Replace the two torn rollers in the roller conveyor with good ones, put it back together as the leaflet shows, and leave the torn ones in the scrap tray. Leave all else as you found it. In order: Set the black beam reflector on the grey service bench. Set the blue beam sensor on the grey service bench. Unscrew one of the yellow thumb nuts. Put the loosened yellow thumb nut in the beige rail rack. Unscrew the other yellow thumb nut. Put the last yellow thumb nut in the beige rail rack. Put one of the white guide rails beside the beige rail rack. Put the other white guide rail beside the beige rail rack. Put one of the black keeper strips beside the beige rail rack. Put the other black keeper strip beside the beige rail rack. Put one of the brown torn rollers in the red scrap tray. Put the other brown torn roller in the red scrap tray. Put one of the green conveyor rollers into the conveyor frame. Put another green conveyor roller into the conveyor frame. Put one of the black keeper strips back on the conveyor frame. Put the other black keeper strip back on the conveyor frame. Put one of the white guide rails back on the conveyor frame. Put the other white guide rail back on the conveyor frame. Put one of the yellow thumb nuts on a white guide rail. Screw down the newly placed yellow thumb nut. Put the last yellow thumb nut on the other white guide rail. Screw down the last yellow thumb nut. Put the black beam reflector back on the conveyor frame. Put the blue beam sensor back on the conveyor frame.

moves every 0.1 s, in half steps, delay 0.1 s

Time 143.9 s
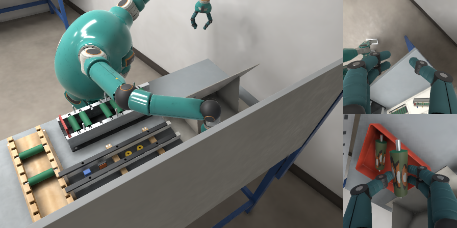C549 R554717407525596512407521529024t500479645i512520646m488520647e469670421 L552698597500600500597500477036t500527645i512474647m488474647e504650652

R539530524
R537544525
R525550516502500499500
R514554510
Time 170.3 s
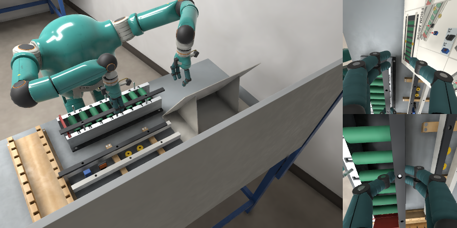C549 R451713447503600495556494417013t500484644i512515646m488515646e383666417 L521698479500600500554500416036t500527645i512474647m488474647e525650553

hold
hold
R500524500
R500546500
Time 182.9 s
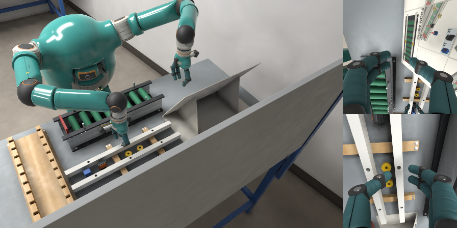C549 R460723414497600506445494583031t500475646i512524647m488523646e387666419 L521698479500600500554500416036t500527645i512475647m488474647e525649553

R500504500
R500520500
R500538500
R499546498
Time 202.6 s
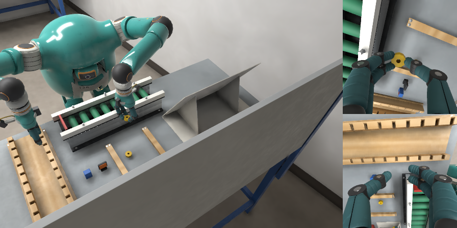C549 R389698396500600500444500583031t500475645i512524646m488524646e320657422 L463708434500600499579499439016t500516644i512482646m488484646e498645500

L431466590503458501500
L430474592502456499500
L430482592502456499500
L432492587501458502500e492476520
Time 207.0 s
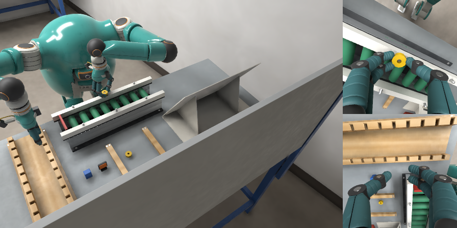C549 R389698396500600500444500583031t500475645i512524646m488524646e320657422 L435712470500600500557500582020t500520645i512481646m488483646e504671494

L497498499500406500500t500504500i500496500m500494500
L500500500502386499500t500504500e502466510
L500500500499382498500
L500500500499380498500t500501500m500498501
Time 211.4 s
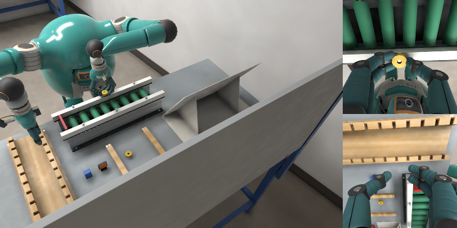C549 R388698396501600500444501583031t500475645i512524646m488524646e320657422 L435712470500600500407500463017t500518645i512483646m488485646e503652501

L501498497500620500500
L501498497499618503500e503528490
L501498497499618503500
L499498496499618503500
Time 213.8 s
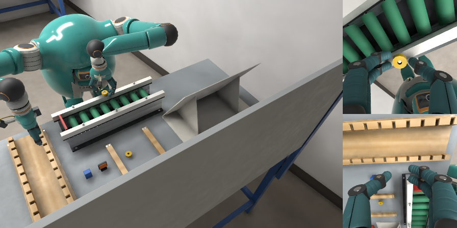C549 R389698396500600500444500583031t500475645i512524646m488524646e320657422 L435712470500600500402500483032t500525645i512476646m488476646e504653500

L500500500500382500500
L500500500500382500500e492468514
L500500500500382500500
L500500500501382497500
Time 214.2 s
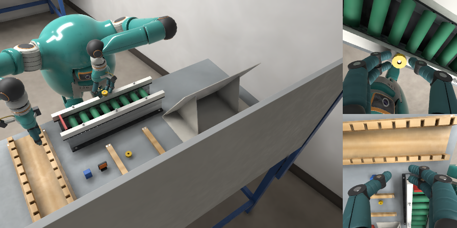C549 R388698396500600500444500583031t500475645i512524646m488524646e320657422 L435712470500600500452500412032t500525645i512476646m488476646e502647503

L500500500501382497500e486464514
L500498500500382500500
L500498500500382500500t500498500i500503500m500503500
L500500500499382498500t500496500i500504500m500504500
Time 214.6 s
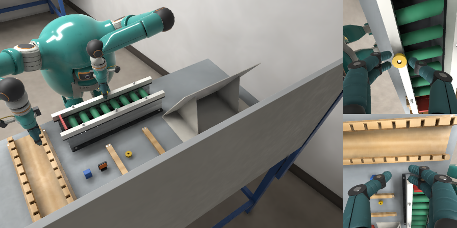C549 R388698396500600500444500583031t500475645i512524646m488524646e320657422 L435712470500600500538500408032t500525645i512476646m488476646e499639506

L500500500499382498500i500504500m500504500e478462517
L500500500500382500500t500496500i500504500m500504500
L500500500500386500500t500496500i500504500m500504500
L500500500502426499500t500501500i500504500m500504500
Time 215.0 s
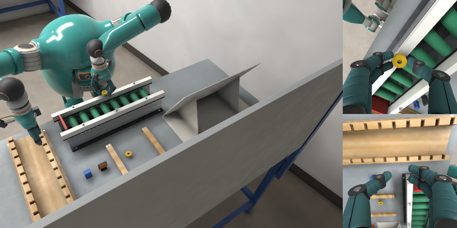C549 R388698396500600500444500583031t500475645i512524646m488524646e320657422 L435712470500600500599500483023t500521645i512481646m488481646e494630510

L500500500502474499500t500497499i500502499m500501499
L500500500500496500500t500489496i500507498m500506498
Lt500482493i500512495m500511496
L500498500500506500500t500485495i500511496m500510497
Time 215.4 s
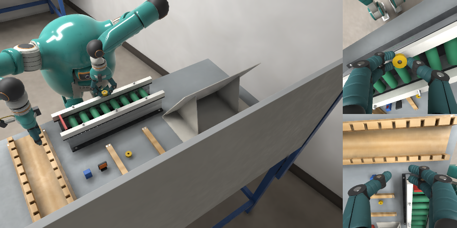C549 R389698396500600500444500583031t500475645i512524646m488524646e320657422 L435712470500600500600500505019t500519645i512483646m488484646e493629510

L499498498500546500500t500487495
L497500499498592501500e515522490
L498498501499614503500t500486495i500511496m500510497
L500498500501618502500t500484493i500513495m500511496
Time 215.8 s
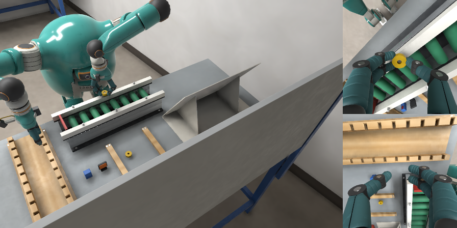C549 R389698396500600500444500583031t500475645i512524646m488524646e320657422 L435712470500600500596500471017t500518645i512484646m488485646e495632509

L500500500500618500500t500481492i500514495m500513495
L498500501500618500500i500515494e514528486
L498500501501620502500m500514494
L500498500501618502500
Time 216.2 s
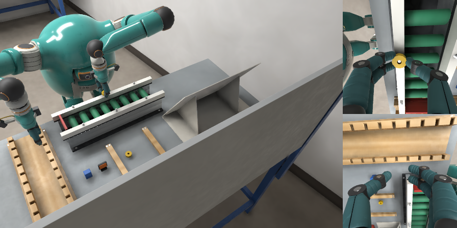C549 R388698396500600500444500583031t500475645i512524646m488524646e320657422 L435712470500600500537500407017t500518645i512484646m488485646e499640505

L501498502500618500500e513530489
L501500502498618501500
L500500500501620502500
L500498500501618502500e506530487
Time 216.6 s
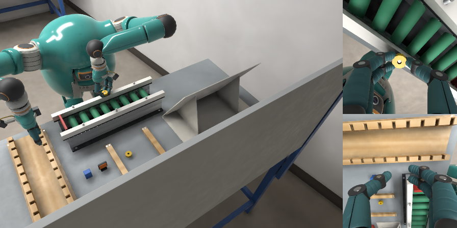C549 R388698396500600500444500583031t500475645i512524646m488524646e320657422 L435712470500600500451500413016t500518645i512484646m488485646e502647502

L500498500501618502500
L500498500498618501500
L502498499498620501500e505526492
L502498499501620502500
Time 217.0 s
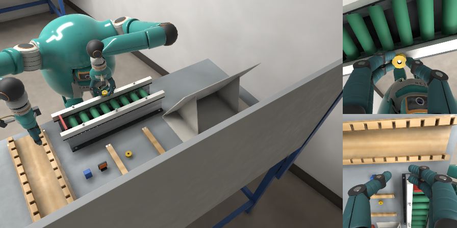C549 R388698396500600500444500583031t500475645i512524646m488524646e320657422 L435712470500600500401500484016t500518645i512484646m488485646e504654500

L500498500501618502500
L499498498501618502500e500526489
L499498498500618500500
L499498498498618501500
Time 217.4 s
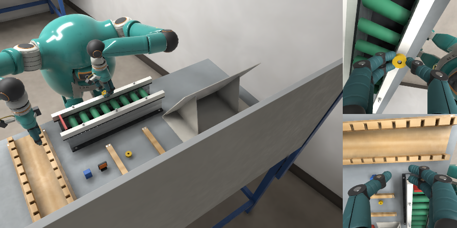C549 R389698396500600500444500583031t500475645i512524646m488524646e320657422 L435712470500600500426500568017t500518645i512485646m488485645e504661497

L499498498501618502500e498526490
L499498498501618502500t500484494i500511496m500511496
L499498498501618502500t500494498i500504499m500504499
L499498498501614502500t500501500i500499500m500499500e497520492
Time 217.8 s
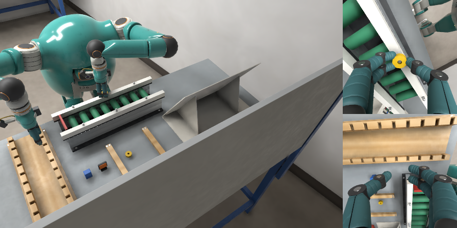C549 R389698396500600500444500583031t500475645i512524646m488524646e320657422 L435712470500600500506500600017t500519645i512485646m488485645e504667495

L499498498500574500500t500502500i500498500m500498500
L498500501500522500500t500502500i500497500m500497500
L498500501500462500500t500503500i500496500m500496500
L500500500499414498500t500503499m500496500
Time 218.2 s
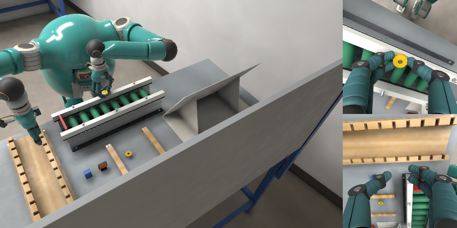C549 R388698396500600500444500583031t500475645i512524646m488524646e320657422 L435712470500600500557500582022t500522646i512483646m488483646e504670494

L500500500499390498500
L500500500500386500500t500501500i500497500m500497500
L500500500500386500500i500497500m500497500e504470511
L500500500500386500500
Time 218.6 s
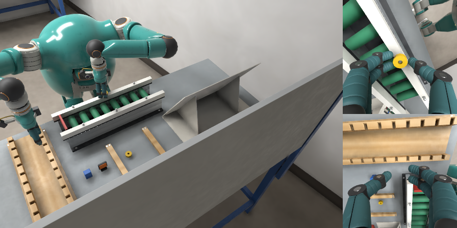C549 R388698396500600500444500583031t500475645i512524646m488524646e320657422 L435712470500600500486500599029t500525645i512479646m488479646e504666495

L500500500499386498500
L500500500499386498500m500499501e497470510
L501500502500386500500
L500500500500386500500
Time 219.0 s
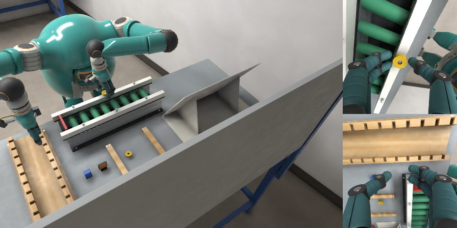C549 R389698396500600500444500583031t500475645i512524646m488524646e320657422 L435712470500600500415500553031t500525645i512477646m488477646e504659498

L500500500500386500500e495472510
L500498500499386498500
L500500500499386498500e494466513
L500500500500386500500
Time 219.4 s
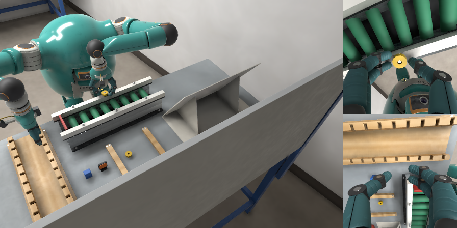C549 R389698396500600500444500583031t500475645i512524646m488524646e320657422 L435712470500600500405500470031t500525645i512477646m488476647e503653500

L500500500500386500500
L502500499502386499500e490468512
L500500500502386499500
L500498500499386498500
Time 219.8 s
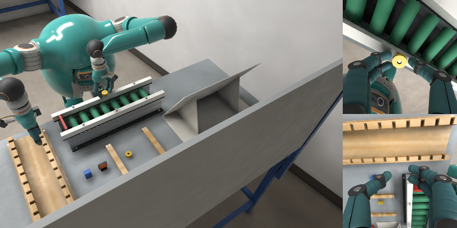C549 R389698396500600500444500583031t500475645i512524646m488524646e320657422 L435712470500600500461500408031t500525645i512477646m488476647e502646503

L500500500499386498500
L500500500499388498500e486466514
L500500500500386500500
L500498500500386500500t500497500i500503500m500504500
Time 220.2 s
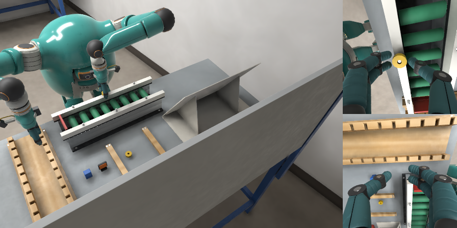C549 R389698396500600500444500583031t500475645i512524646m488524646e320657422 L435712470500600500544500410031t500525645i512477646m488476647e499639505

L500500500501386497500t500495500i500504500m500505500e480462516
L500500500501386497500m500505500
L500500500500386500500t500495500i500504500m500505500
L500500500500392500500t500501500i500504500m500504500
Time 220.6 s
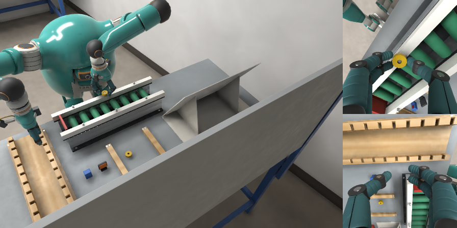C549 R388698396500600500444500583031t500475645i512524646m488524646e320657422 L435712470500600500597500476024t500521645i512480646m488480647e495632509

L501500502500430500500t500501500i500504501
L500500500500474500500t500492497i500503499m500505498
Lt500484494i500509496m500510495
Lt500484494i500509496m500511496
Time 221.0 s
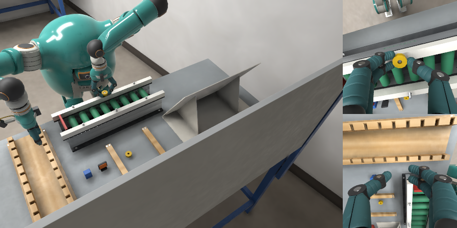C549 R388698396500600500444500583031t500475645i512524646m488524646e320657422 L435712470500600500596500528020t500521645i512483647m488484647e492628511

Li500510496m500511496
hold
L499498498500522500500
L497498499500568500500
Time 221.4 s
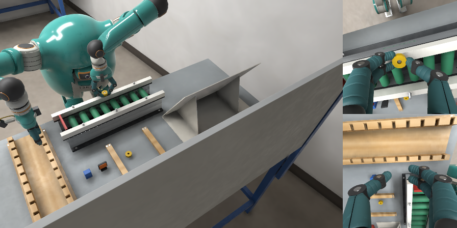C549 R388698396500600500444500583031t500475645i512524646m488524646e320657422 L435712470500600500597500526017t500518645i512484646m488485646e492628511

L498498501498604501500t500485494m500511496e519528489
L500498500499618503500t500483493i500512496m500513495
L498498501501620502500t500481492i500513495m500514495
L498498501500618500500t500480491i500514494m500515494e515530484
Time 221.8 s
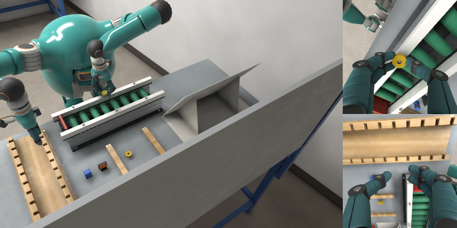C549 R388698396500600500444500583031t500475645i512524646m488524646e320657422 L435712470500600500587500451017t500518645i512484646m488485646e496634508

L498498501500618500500
L498498501500618500500
L500498500501620502500e515532488
L501498502501620502500
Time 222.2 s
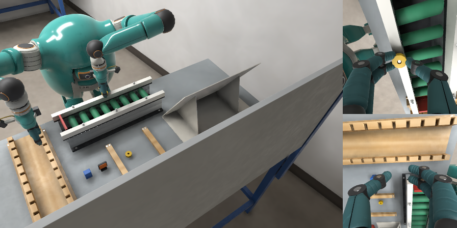C549 R389698396500600500444500583031t500475645i512524646m488524646e320657422 L435712470500600500517500401016t500518645i512484646m488485646e500641504

L501498502501618502500
L501498502500618500500e508530488
L500498500498618501500
L500498500501618502500e507528489
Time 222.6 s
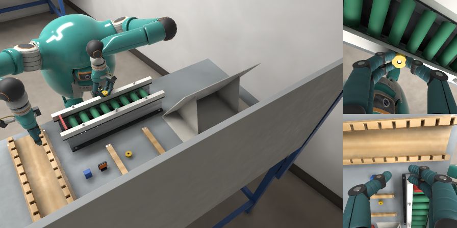C549 R388698396500600500444500583031t500475645i512524646m488524646e320657422 L435712470500600500433500426016t500518645i512484646m488485646e502648502

L502498499501618502500
L502498499501618502500
L502498499498620501500e505530490
L502498499498620501500
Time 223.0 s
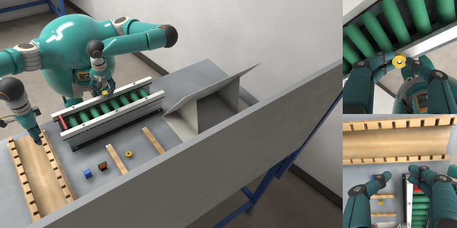C549 R388698396500600500444500583031t500475645i512524646m488524646e320657422 L435713470500600500400500506016t500518645i512484645m488485646e504655499

L502498499501618502500e498524490
L501498497501618502500
L499498498500618500500
L499498498498618501500e498526490
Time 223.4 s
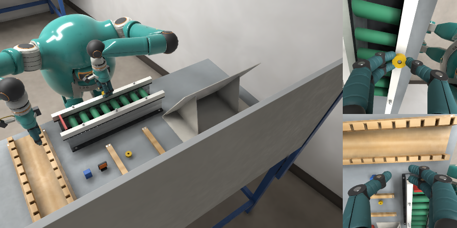C549 R389698396500600500444500583031t500475645i512524646m488524646e320657422 L435713470500600500452500588016t500518645i512484645m488485646e504663496

L499498498501618502500
L499498498501618502500e499524492
L499498498501620502500t500489496i500507498m500509497
L499498498501618502500t500499500i500501500m500501500
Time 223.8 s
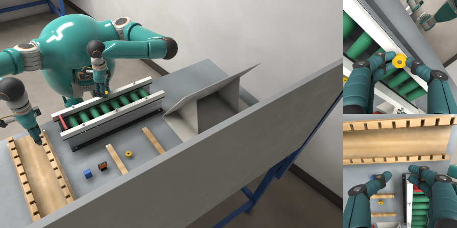C549 R389698396500600500444500583031t500475645i512524646m488524646e320657422 L435713470500600500528500596016t500518645i512484645m488485646e504668495

L497498499500596500500t500501500i500499500m500499500e495518491
L497498499500550500500t500502500i500498500m500497500
L500500500500492500500t500503499i500496499m500496499
L500500500500432500500t500503499i500495500m500493500e506458515
